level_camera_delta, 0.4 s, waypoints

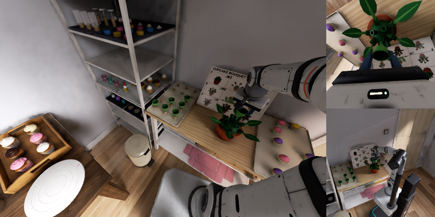R 399 406 361, 30 94 16, -63 7 77, 49. Base. Camera 641, 0 74 68, 100 0 0

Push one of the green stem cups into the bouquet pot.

R500511500501500500491
